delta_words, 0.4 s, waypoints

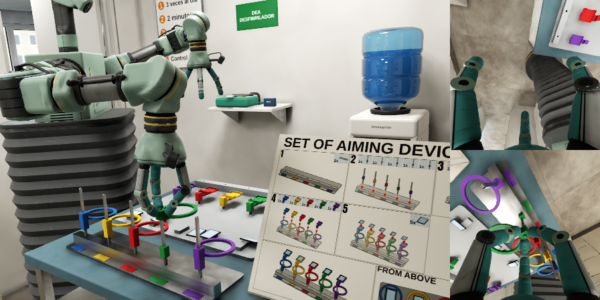R -140 261 715, -10 100 -1, -98 -10 15, 15, tips 0 -17 146, 12 7 145, -14 7 145. L -91 100 1436, 0 100 0, 6 0 -100, 142, tips 0 82 147, 71 -41 147, -71 -41 147. Base. Camera 407, -1 21 98, 100 6 0

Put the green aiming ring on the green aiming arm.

R right 1 down 49 away 1 tipnear 1 tipleft 1 close 15t500503499i497498499m504497498 L right 0 B500500500
